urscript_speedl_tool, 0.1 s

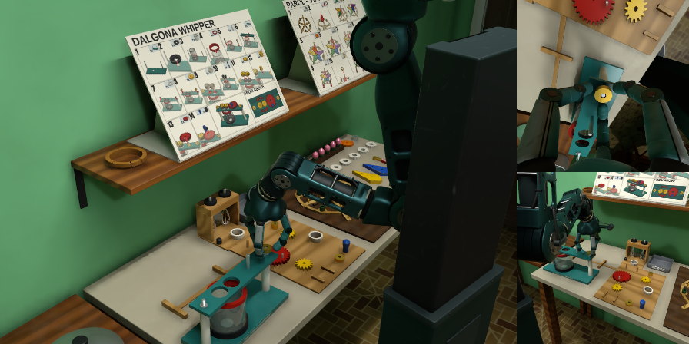R 17 754 1084, 0 100 0, 68 0 -73, 37, tips 0 -27 152, 23 13 153, -24 14 153. Base. Camera 1698, 0 45 89, 100 0 0

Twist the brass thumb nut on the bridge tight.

speedl(in_tool([0.000, 0.000, 0.000, 0.00, 0.00, 0.00]), a=5)
rq_move(196)
set_thumb([0.000, 0.025, 0.000])
set_index([-0.024, -0.018, 0.000])
set_middle([0.029, -0.017, 0.007])
set_base([0.000, 0.000, 0.00])
